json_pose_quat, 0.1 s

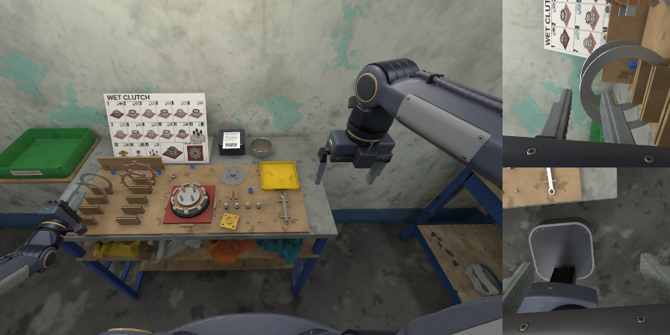R 390 -217 337, 0 0 -100, 0 -100 0, 110. L 527 571 126, 100 0 0, 0 0 -100, 29. Base. Camera 53 0 723, 70 -1 -72, -1 -100 0
{"right": {"position": [0.390, -0.217, 0.337], "rotation": [0.000, 1.000, -0.001, -0.001], "gripper": 0.110}, "left": {"position": [0.527, 0.571, 0.126], "rotation": [0.498, -0.502, 0.500, -0.501], "gripper": 0.029}, "base": [0.000, 0.000, 0.000]}

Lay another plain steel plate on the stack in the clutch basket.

{"right": {"rotation": [-0.001, 1.000, -0.001, -0.001]}, "left": {"position": [0.543, 0.571, 0.127]}}
